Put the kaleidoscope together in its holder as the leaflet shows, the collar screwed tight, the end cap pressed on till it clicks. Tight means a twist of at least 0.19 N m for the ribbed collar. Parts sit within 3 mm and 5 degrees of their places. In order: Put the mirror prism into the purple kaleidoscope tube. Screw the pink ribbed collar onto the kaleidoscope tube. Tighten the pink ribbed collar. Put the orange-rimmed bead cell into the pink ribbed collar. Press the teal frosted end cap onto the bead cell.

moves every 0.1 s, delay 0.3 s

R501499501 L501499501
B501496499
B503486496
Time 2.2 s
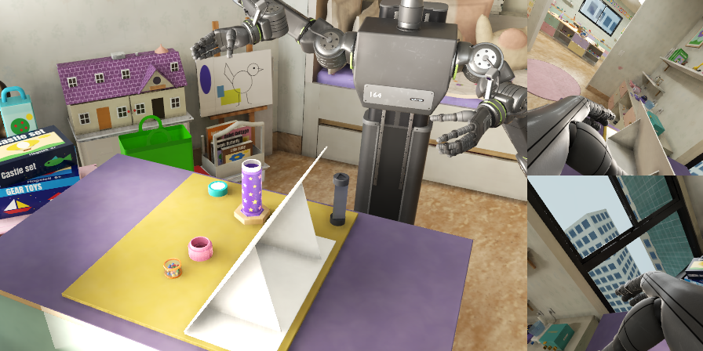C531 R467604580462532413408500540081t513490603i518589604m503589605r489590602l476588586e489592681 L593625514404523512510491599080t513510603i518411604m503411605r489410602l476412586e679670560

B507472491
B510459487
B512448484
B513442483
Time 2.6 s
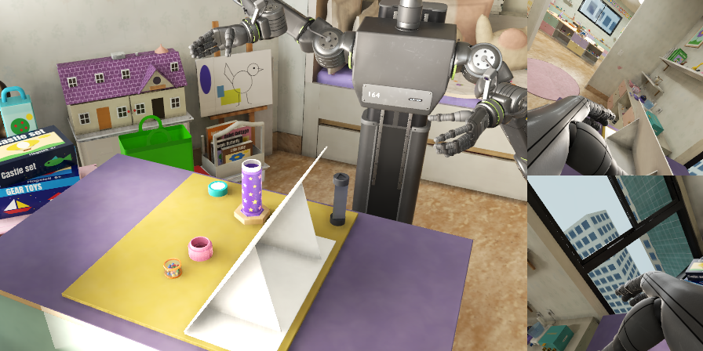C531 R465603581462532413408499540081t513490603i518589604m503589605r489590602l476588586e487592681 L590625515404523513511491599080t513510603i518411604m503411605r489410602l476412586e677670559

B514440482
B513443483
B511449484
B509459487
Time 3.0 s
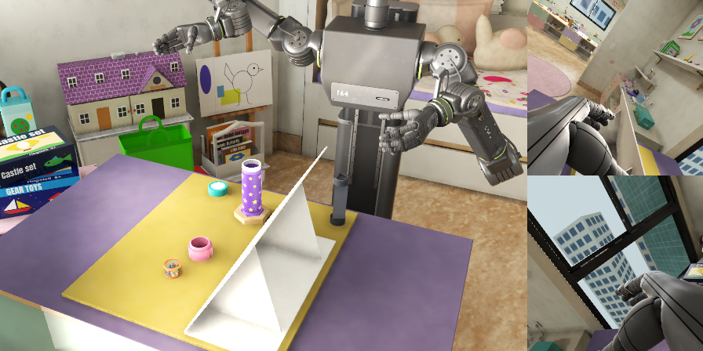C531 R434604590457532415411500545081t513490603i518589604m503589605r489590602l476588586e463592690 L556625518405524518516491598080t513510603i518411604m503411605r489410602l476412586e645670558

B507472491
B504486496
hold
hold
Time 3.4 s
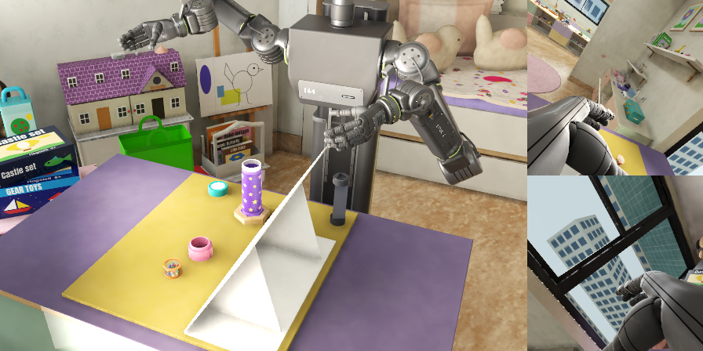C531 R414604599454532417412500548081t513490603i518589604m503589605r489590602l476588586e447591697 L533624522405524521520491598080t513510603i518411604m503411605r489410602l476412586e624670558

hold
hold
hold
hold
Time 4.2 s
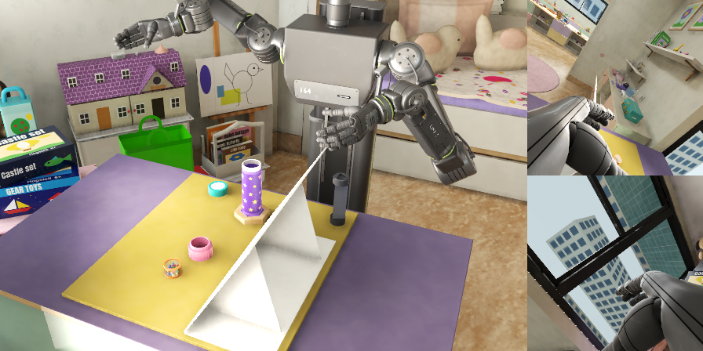C531 R413604599454532417413500548081t513490603i518589604m503589605r489590602l476588586e446592697 L532625521405524522520491598080t513510603i518411604m503411605r489410602l476412586e623670558

L522532497490509489500
L530542497486512484500
L532547502484514479500
L529547511483516474500
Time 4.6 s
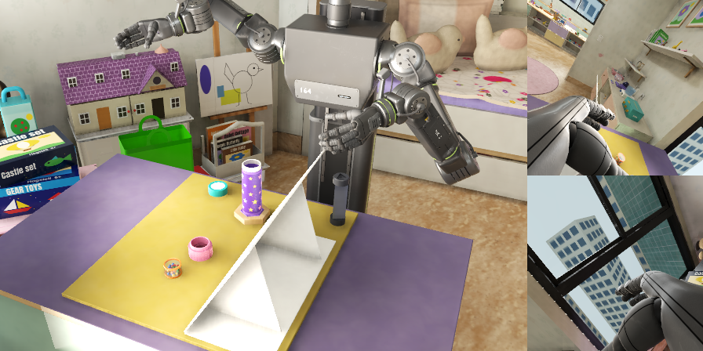C531 R414604599454532417413500548081t513490603i518589604m503589605r489590602l476588586e446592697 L535629521408530524524495597080t513510603i518411604m503411605r489410602l476412586e627670560

L522543523484516470500
L516538534485517468500e531468499
L514536541486518469500e529464497
L514534542486518472500e530460498
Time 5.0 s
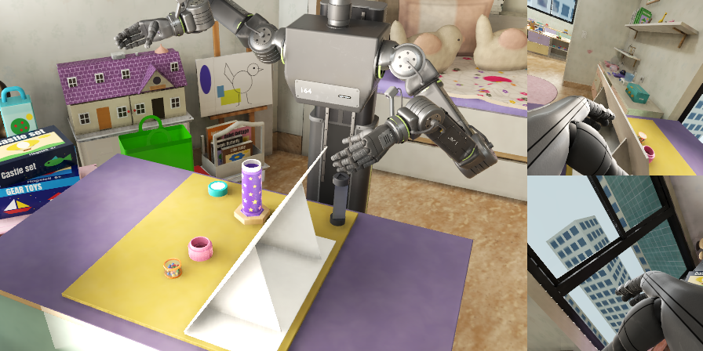C531 R414604599454532417412500548081t513490603i518589604m503589605r489590602l476588586e446592697 L544643522420552530537503593080t513510603i518411604m503410605r489410602l476412586e637668564

L514529536488517477500e523468499
L512523528491514483500
L508514518495509490500
hold
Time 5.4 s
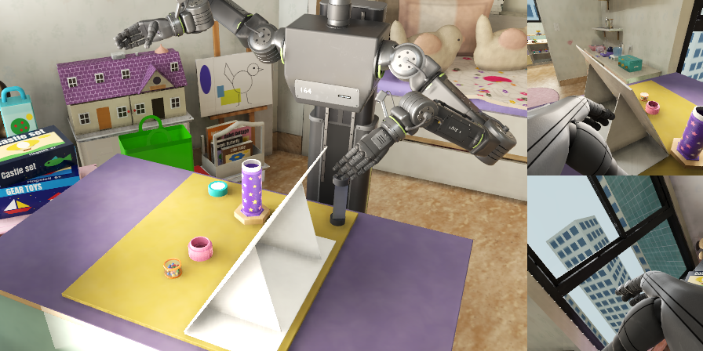C531 R414604599454532417413500548081t513490603i518589604m503589605r489590602l476588586e446592697 L549656535448579532554502584080t513510603i518411604m503410605r489410602l476412586e647658564

hold
hold
hold
hold
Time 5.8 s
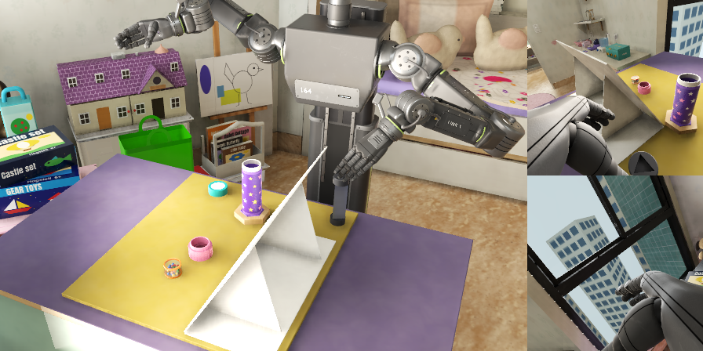C531 R414604599454532417413500548081t513490603i518589604m503589605r489590602l476588586e446592697 L552661540461586531562500578080t513510603i518411604m503410605r489410602l476412586e651653565

hold
L501499501
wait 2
Lm500501500
Li498500500m500513500r500507501l500501501
Li497500500m500540488r500532497l501517506
Li496500500m501547471r501553476l505544499
Li497500500m502536460r502547460l506553476
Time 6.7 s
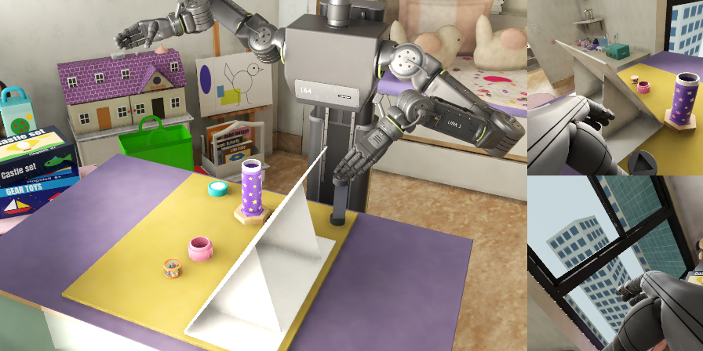C531 R414604599454532417413500548081t513490603i518589604m503589605r489590602l476588586e446592697 L552661540461586531563500578080t513510603i518411604m503411605r489410602l476412586e651653565

Lm502515469r501524458l504536460
Li499500500r501504475
Lm500501495r500500493
Lr500500498l501500497
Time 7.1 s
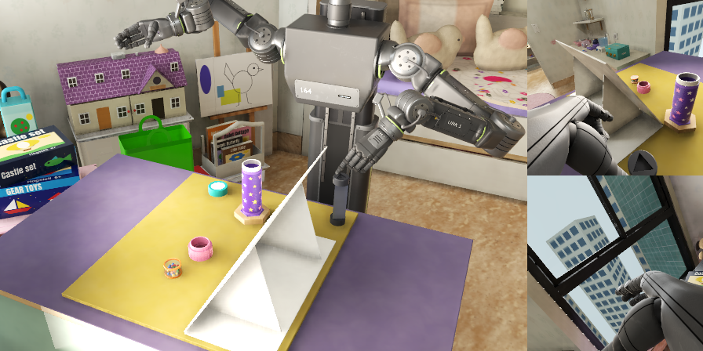C531 R414604599454532417413500548081t513490603i518589604m503589605r489590602l476588586e446592697 L552661540461586531563500578061t513510603i514411604m505462572r491466573l482464576e651653565

L500505503t500495501i500505501r500500498l500499498
L500514505l500499498
L498524509t500492501i500508501
L495529511t500494500i500507500
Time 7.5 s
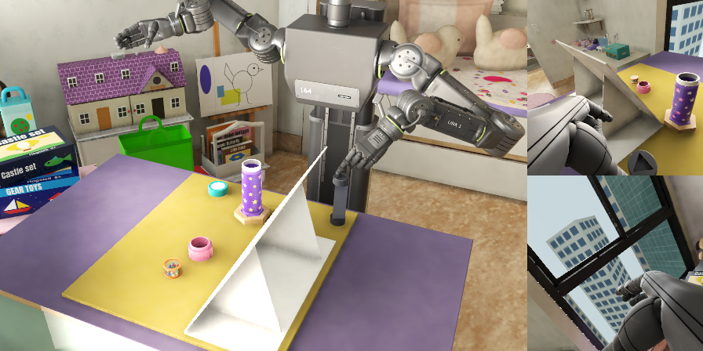C531 R414604599454532417413500548081t513490603i518589604m503589605r489590602l476588586e446592697 L552661540461586531563500578060t513511603i513411604m505463563r491467557l482468552e651653565

L493529512t500495500i500506500
L492525511t500495500i500504500
L493519508t500496500i500504500
L496511505t500491501i500509501m500500498r500500498l501500498
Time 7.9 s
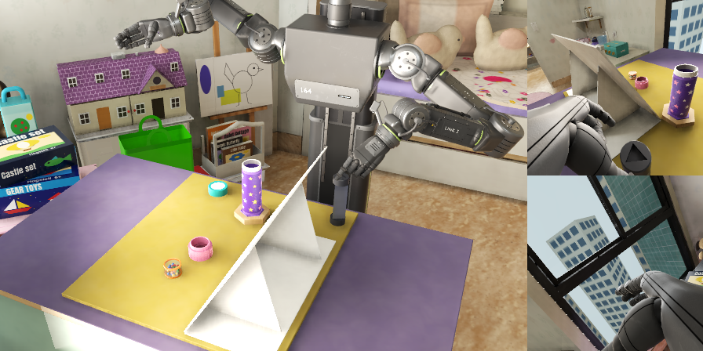C531 R414604599454532417413500548081t513490603i518589604m503589605r489590602l476588586e446592697 L551668543461586531563500578046t513502604i513421605m505463563r491466555l482467550e652654567

Lt500499500i499500500m501500500r500500501l501500500
Lr500500501
Lt500498500i500503500m500500501r500500501
Li500504500
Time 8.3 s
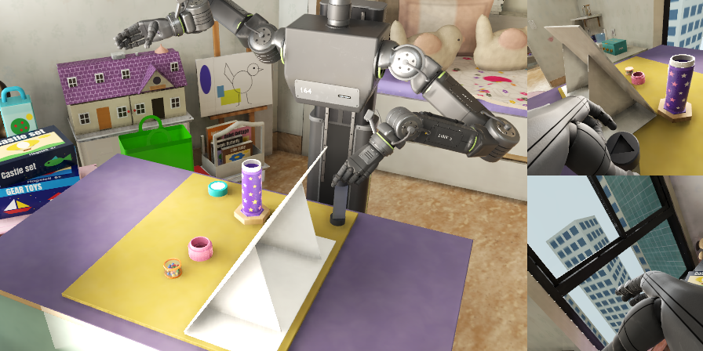C531 R414604599454532417413500548081t513490603i518589604m503589605r489590602l476588586e446592697 L549674545461586531563500578036t513495605i513428606m505463562r491466554l482467549e650658569

hold
Lt500497500i500504500
Li500504500
Lt499498500i500504500
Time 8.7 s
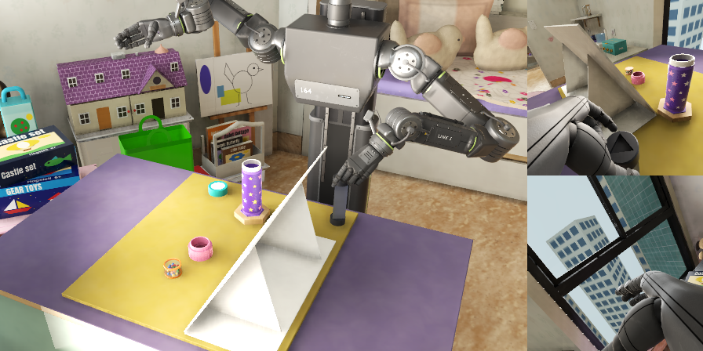C531 R414604599454532417413500548081t513490603i518589604m503589605r489590602l476588586e446592697 L549674545461586531563500578033t513493605i512430606m505463562r491466556l482467550e650659569

Lt500497500i500505500
Lt500496500i500505500
Li500506500
Lt500496500i500506500
Lt500499499i500503499
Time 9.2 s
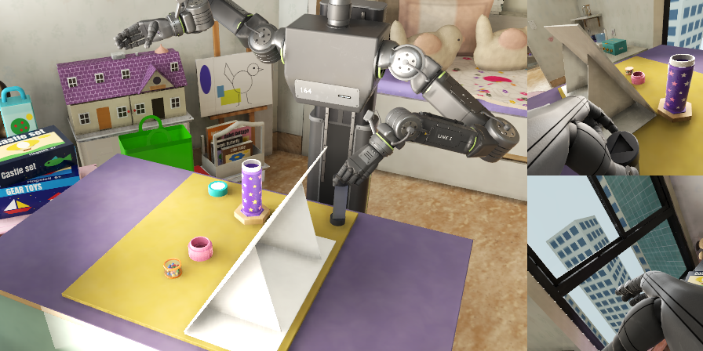C531 R414604599454532417413500548081t513490603i518589604m503589605r489590602l476588586e446592697 L549674545461586531563500578029t513491605i513435606m505463562r491466556l482467550e650659569

Lt500494499i501506498m500500499r500500499l500500499
Lt500490499i501509498m500500497r500500497l500500498
hold
Lt501490499m500500497l501500498
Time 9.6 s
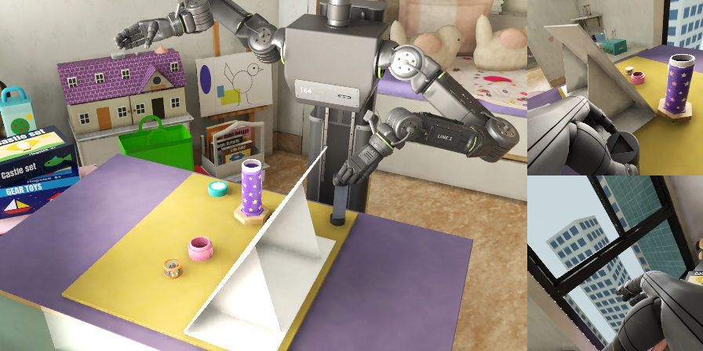C531 R414604599454532417413500548081t513490603i518589604m503589605r489590602l476588586e446592697 L549674545461586531563500578025t513489605i512439606m505463562r491466556l482467550e650659569

Li501509499m500500497r500500498l501500498
Lr500500498
Li501510498m500500497r500500498l500500498
hold
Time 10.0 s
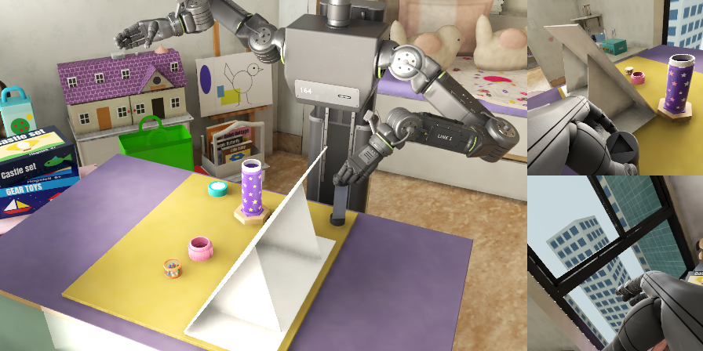C531 R414604599454532417413500548081t513490603i518589604m503589605r489590602l476588586e446592697 L549674545461586531563500578023t512488605i513439605m505463559r492466553l482467548e650659569

Lm500500498r500500498l500500498
L501498501i501509498m500500498r500500498
L501490501
L501481501
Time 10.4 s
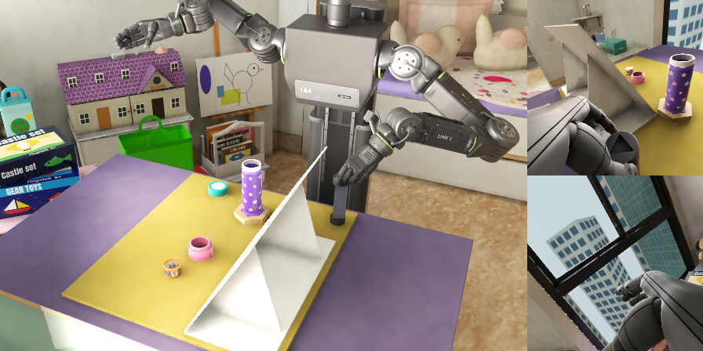C531 R414604599454532417413500548081t513490603i518589604m503589605r489590602l476588586e446592697 L549674545461586531563500578023t513488605i513440605m505463556r492467551l482467546e650659569

L499473501m500499498r500499499l500499499
L496470503500498500500
L489466507500495500500e483491477
L481462511500491500500e475487468
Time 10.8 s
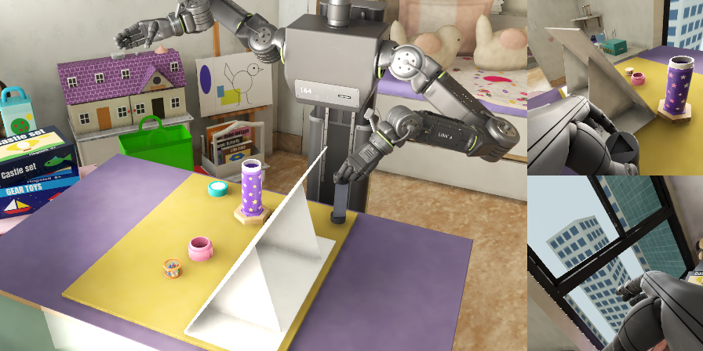C531 R414604599454532417413500548081t513490603i518589604m503589605r489590602l476588586e446592697 L549672545461586531563500578024t513488605i512440605m505463554r492467549l482467544e650658568

L472458515500488500500r500499499l500499499e464480458
L465455517500486500500e456464450
L460453519500485500500e453437446
L459452519500484500500e454411449
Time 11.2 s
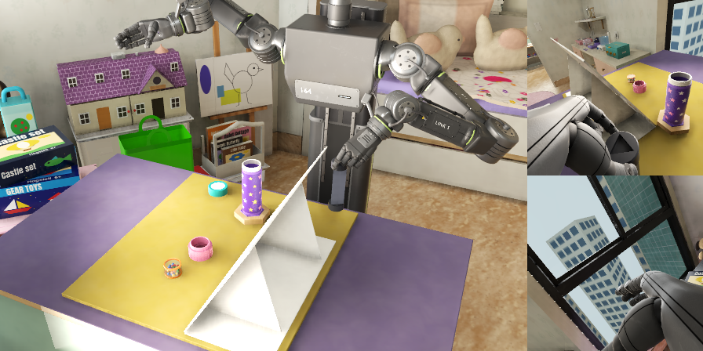C531 R414604599454532417413500549081t513490603i518589604m503589605r489590602l476588586e446592697 L545660547459587529558500582024t513488605i512440605m505462552r492466548l482466544e643654558

L459452517499485500500r499499499e452396459
L458452515499486500500e450395473
L454456507499493501500e453408487
L450462497500501501500e459426497
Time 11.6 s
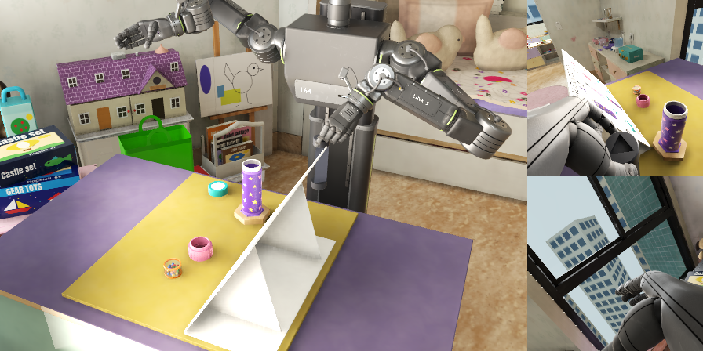C531 R414604598454532417413500549081t513490603i518589604m503589605r489590602l476588586e446592697 L532646552455587523544499590024t513488605i512440605m505462552r492465547l482465543e628632542

L448470486500510501500e467447502
L450478478500516501500e471471501
L457484477500518501500e476488499
L466490480500516501500
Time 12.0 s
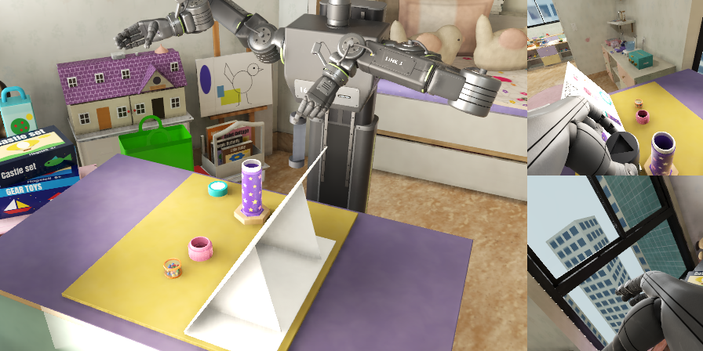C531 R414604599454532417413500549081t513490603i518589604m503589605r489590602l476588586e446592697 L516633554454587519538499593024t513488605i512440605m505462552r491464547l482465543e614606538

L478493486499512502500
L488496493
hold
hold
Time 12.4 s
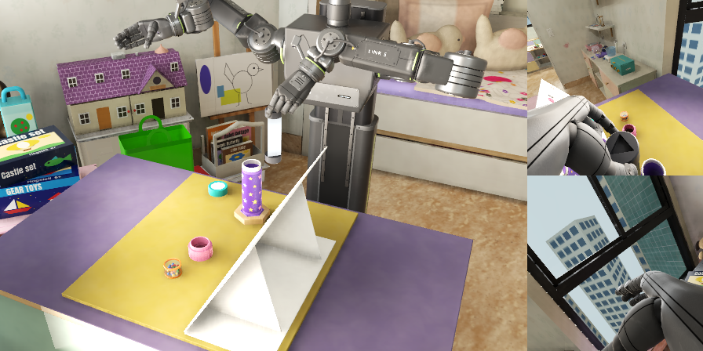C531 R414604599454532417413500549081t513490603i518589604m503589605r489590602l476588586e446592697 L504629548458587527552499586024t513488605i512440605m505462552r491464547l482465543e608603538

hold
hold
hold
hold
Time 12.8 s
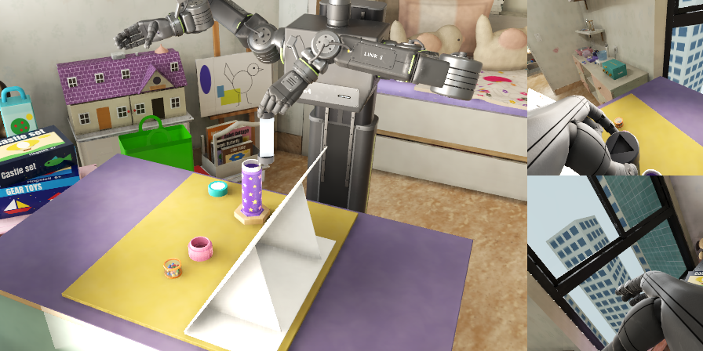C531 R414604599454532417413500548081t513490603i518589604m503589605r489590602l476588586e446592697 L501628546459587528557500582024t513488605i512440605m505462552r491464547l482465543e606604538

L503499500
hold
hold
hold
hold
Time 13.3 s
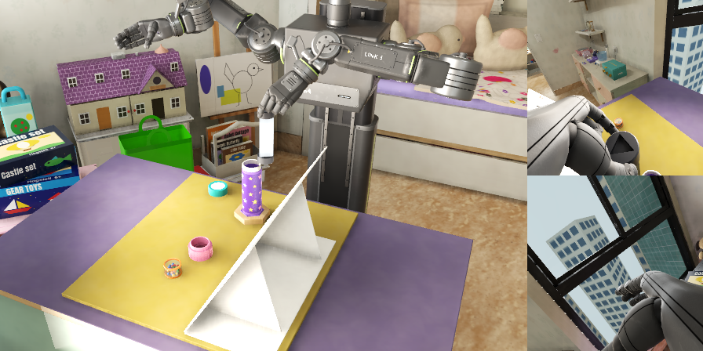C531 R414604599454532417413500548081t513490603i518589604m503589605r489590602l476588586e446592697 L501628546459586528557500582024t513488605i512440605m505462552r491464547l482465543e606604538

L496501505
L489503510500500499500
L483505515
L479505517501500499500
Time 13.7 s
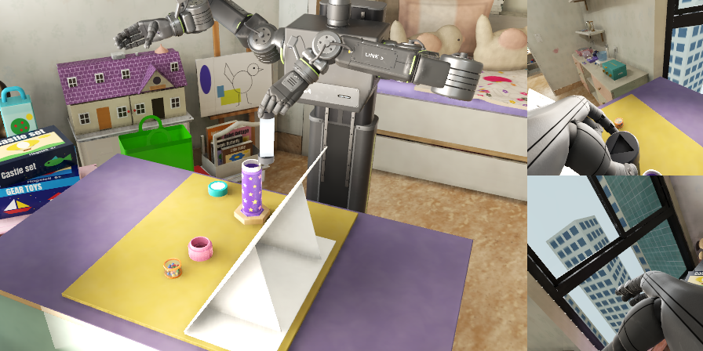C531 R414604599454532417413500548081t513490603i518589604m503589605r489590602l476588586e446592697 L501628546458586528557500582024t513488605i512440605m505462552r491464547l482465543e606604538

L480505516
L484504513
L491504509
L497503505
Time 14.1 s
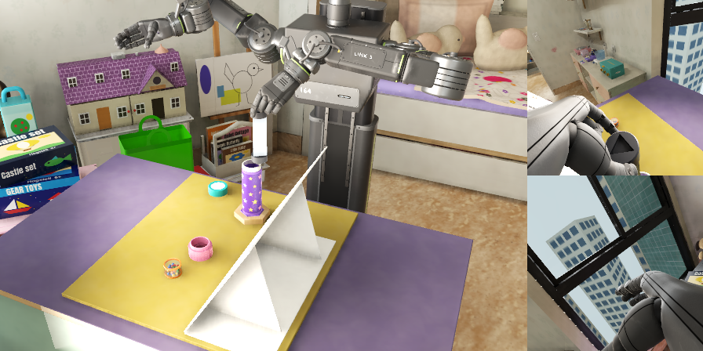C531 R413604599454532417413500549081t513490603i518589604m503589605r489590602l476588586e446592697 L494630550460587529557499582024t513488605i512440605m505462552r491464547l482465543e599603537

L500504502
L501506502
L501509502
L501512502
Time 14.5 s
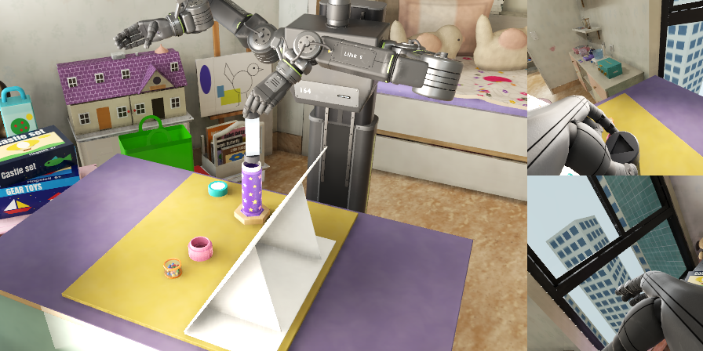C531 R414604599454532417413500548081t513490603i518589604m503589605r489590602l476588586e446592697 L492631552460587529557499582024t513488605i512440605m505462552r491464547l482465543e596603537

L501516501e500505499
L501520500
L502526500
L502531500
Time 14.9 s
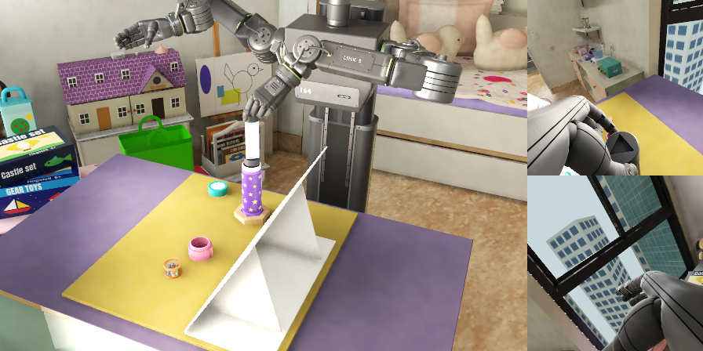C531 R414604599454532417413500548081t513490603i518589604m503589605r489590602l476588586e446592697 L492634552459587529557499582024t513488605i512440605m505462552r491464547l482465543e595605537

L502536501
L502538502
L502539502
L502538501e500519498
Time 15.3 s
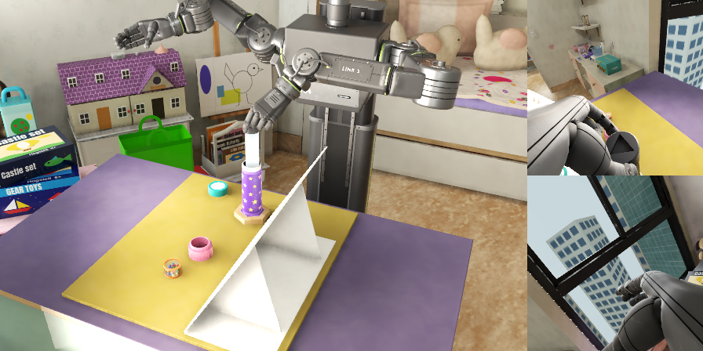C531 R414604599454532417413500548081t513490603i518589604m503589605r489590602l476588586e446592697 L492644552459587529557499582024t513488605i512440605m505462552r491464547l482465543e596610536

L502535501e498519499
L502530500e500516499
L502523500
L501517500
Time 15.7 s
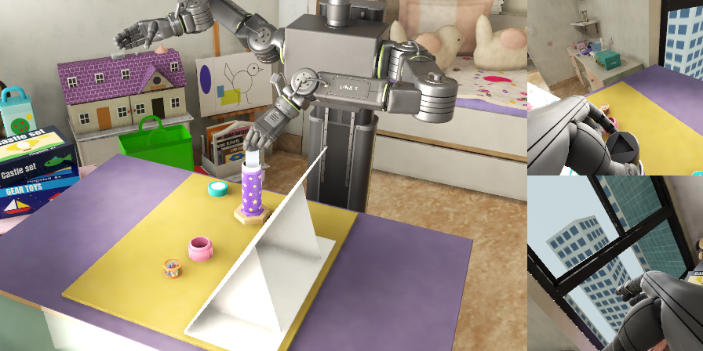C531 R414604599454532417413500548081t513490603i518589604m503589605r489590602l476588586e446592697 L492655553459587529557499582024t513488605i512440605m505462552r491464547l482465543e595615535

L501513500
L501510501
L501509501t499490499
L502508501
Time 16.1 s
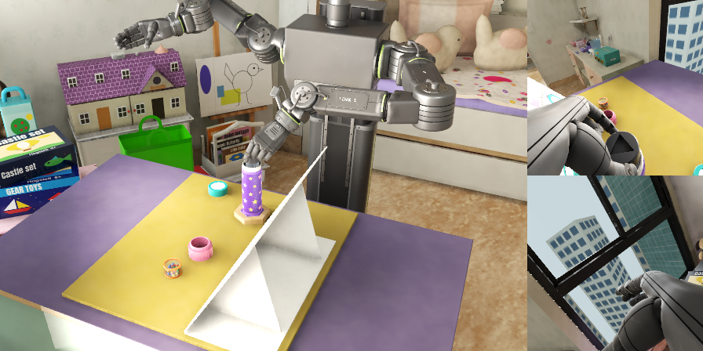C531 R414604599454532417413500548081t513490603i518589604m503589605r489590602l476588586e446592697 L492663552459587529557499582024t513488605i512440605m505462552r491464547l482465543e595621535

L502505500
hold
hold
hold
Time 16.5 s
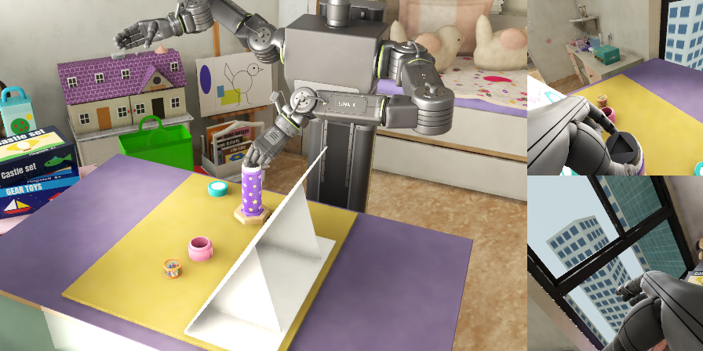C531 R414604599454532417413500548081t513490603i518589604m503589605r489590602l476588586e446592697 L492666552459587529557499582024t512488605i512440605m505462552r491464547l482465543e595622535

Lt501495499i501504499
Lt499500500i499500500
Lt500501500i500499500
Lt500501500i500498500
Lt500502500i500498500
Lt500503500i500497500
Lt501508500i500488500m500501504r500500502l500501503
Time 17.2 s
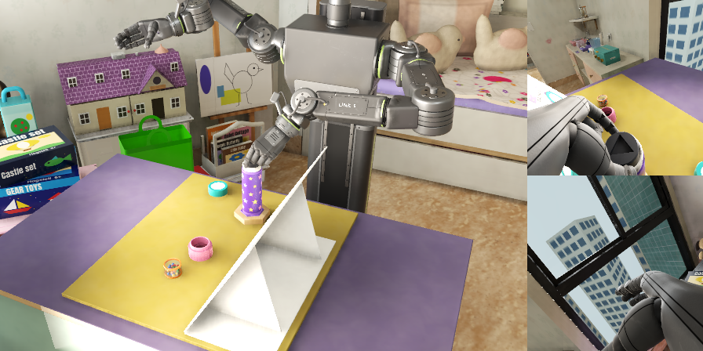C531 R414604599454532417413500548081t513490603i518589604m503589605r489590602l476588586e446592697 L492666552459587529557499582026t511489604i513439605m505462552r491464547l482465543e595623535

Lt501506500i500486500m500502506r500501503
Lt501503500i500491500m500502506r500502506l501502505
Li500498500m500500505r500500504l500500503
R501503498499499497500e500498499 L503495499t500499500m500499504r500500503l500500502
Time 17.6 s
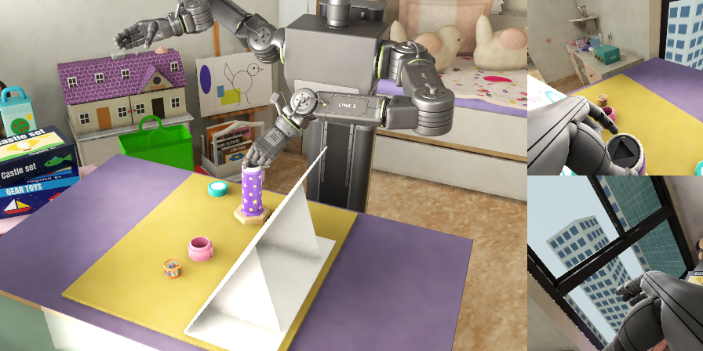C531 R414604599454532417413500548081t513490603i518589604m503589605r489590602l476588586e446592697 L492666552460587529557499582035t512494605i513431605m505463554r491465548l481465544e595623535

R499510493497497491500e501496499 L507486496m500499503r500500502l500500501
R498519487495494483500e501494498 L512476493i500501500r500500502
R497527481491491474500e497501498 L517469490m500500501l501500501
R499532476488489467500e491511497 L522464488r500500502
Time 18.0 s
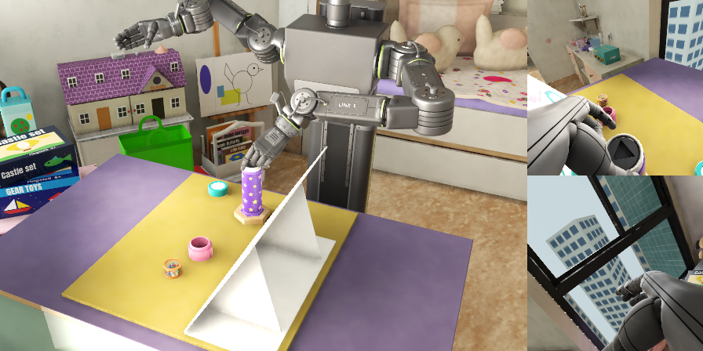C531 R413605598456533416412503548081t513490603i518589604m503589605r489590602l476588586e446591697 L492665552460587529557499582038t512495604i513426605m505463561r491466553l481466548e596622535

R501533473484489463500 L527460485l500500501
R504531471482489461500 L532456484
R506527471480491460500 L537452484
R507522472479492460500 L542449483
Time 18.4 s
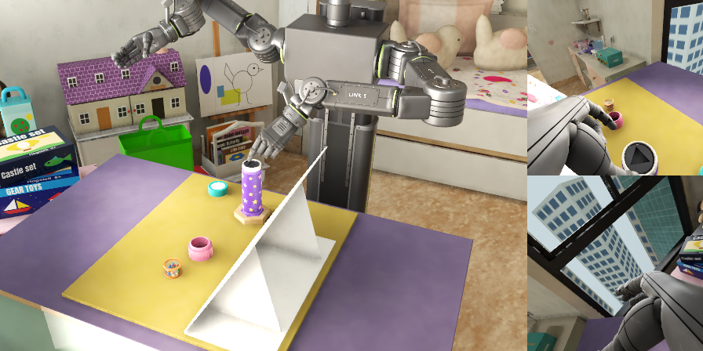C531 R413613592472534410413530538081t513490603i518589604m503590605r489590602l476588586e445591696 L497656549459587529557499582038t512495604i513426605m505463562r491466555l482466549e601618535

R507517473478494461500 L546447482e546477514
R506512473477496461500 L548447481
R505508473476498461500 L548447480
R503505473476500461500 L546448480
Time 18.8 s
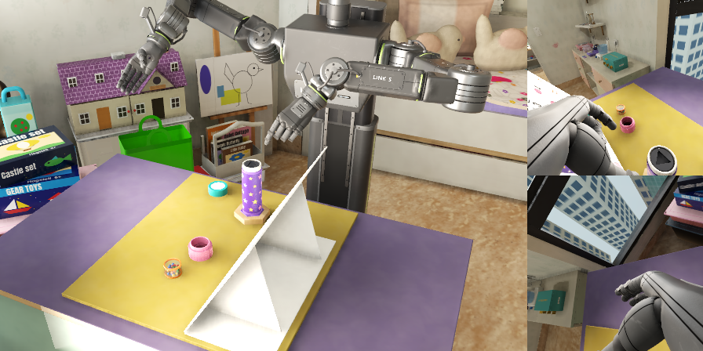C531 R415622581496519402436575517081t513490603i518589604m503590605r489590602l476588586e440601694 L510639543459587529557499583037t512495604i513426605m505463562r491466555l481467549e617609538

R500502473476501461500 L542451482
R497500473476503461500 L535458485
R493498474476504461500 L527467489
R490498476477506461500 L519478493
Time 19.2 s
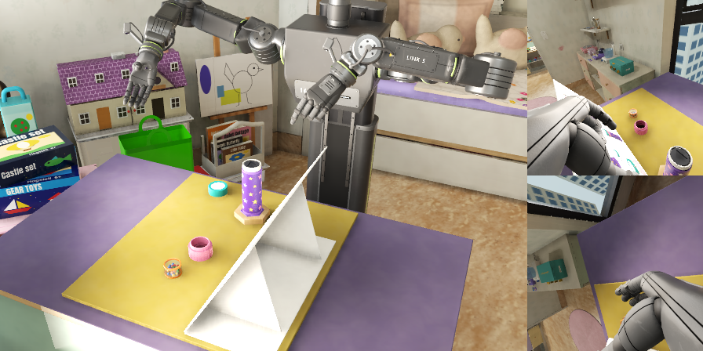C531 R416624573501497400468595497081t513490603i518589604m503590605r489590602l476588586e437606691 L523625537459587529557499583037t512495604i513426605m505463562r491466555l481467549e627605543

R487498477478507461500
R484500478479509461500
R482502479480510461500
R480505479482511460500
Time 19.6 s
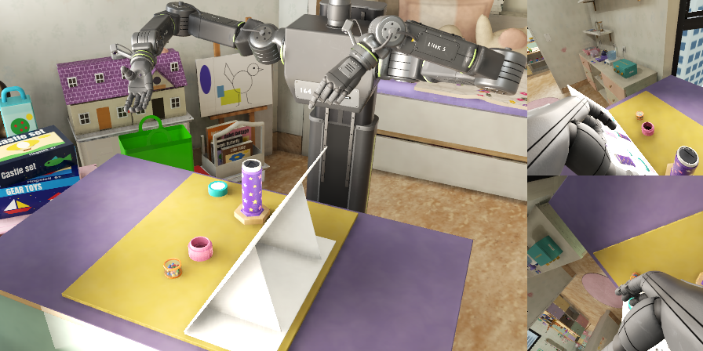C531 R413623564487472405515594470081t513490603i518589604m503590605r489590602l476588586e432614685 L531615534459587529557499582037t512495604i513426605m505463562r491466555l481467549e634603546

R479508478483512460500
R479511478485512461500
R481516478487512463500
R483519479489511465500e492514475
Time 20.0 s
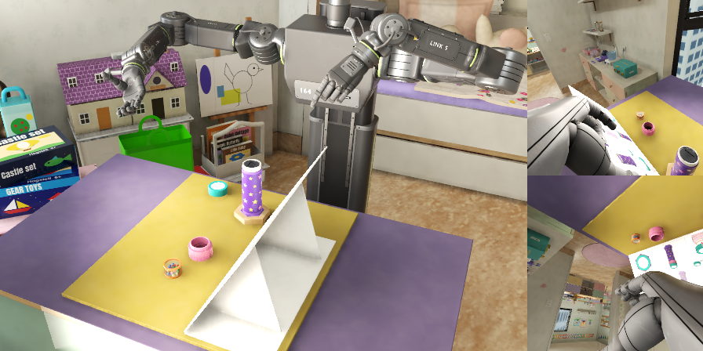C531 R407623558466464413544575452081t513490603i518589604m503590605r489590602l476588586e430618680 L532614533459587529557499582037t512495604i513426605m505463562r491466555l481467549e634603547

R484522478491512464500e493505472 Le500499500
R485526476492513462500e493501469
R488532473494514460500
R491539470496515459500
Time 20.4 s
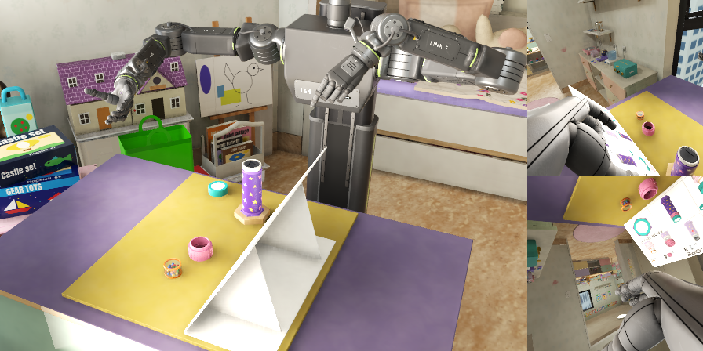C531 R400629551442472423563545436081t513490603i518589604m503590605r489590602l476588586e427625673 L532614533459587529557499582037t512495604i513426605m505463562r491466555l481467549e634603547

R497546468498515458500
R502550467500515457500
R511552466503514457500
R519552465505513457500
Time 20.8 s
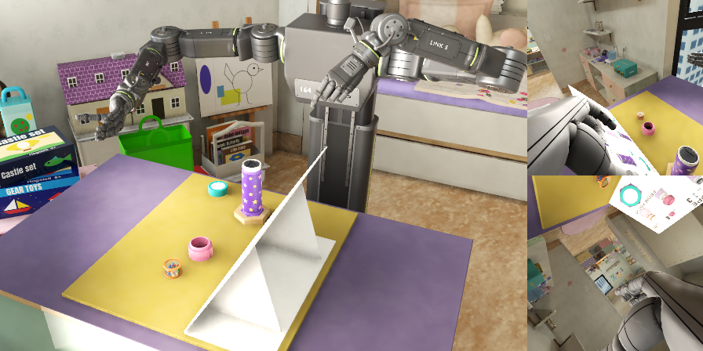C531 R395640542424498435565511425081t513490603i518589604m503590605r489590602l476588586e425625662 L532614533460587529557499582037t512495605i513426605m505463562r491466555l481467549e634603547

R529552466507512459500e504496451
R537550468509511460500e506493451
R544546470510509462500e508491450
R549543471511508464500e511490449
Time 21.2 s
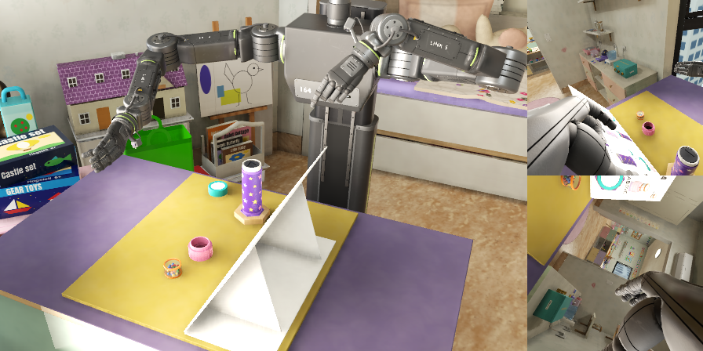C531 R398658532423536447551486415081t513490603i518589604m503590605r489590602l476588586e425627648 L532614533460587529557499582037t512495604i513426605m505463562r491466555l481467549e634603547

R553538473512507466500e513489452
R557534476513507468500
R561529479514506469500
R563524482515505471500
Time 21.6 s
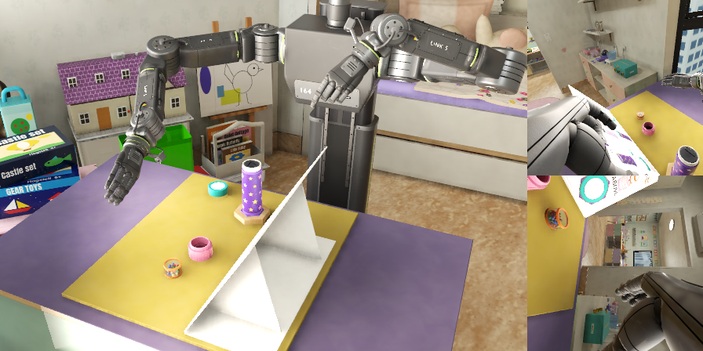C531 R412674522441570461535478409081t513490603i518589604m503590605r489590602l476588586e427625633 L532614533459587529557499582037t512495604i513426605m505463562r491466555l481467549e634603547

R565520484515504472500
R568516485515504473500
R568511488515503475500e522500465
R565507490514503477500e521501470
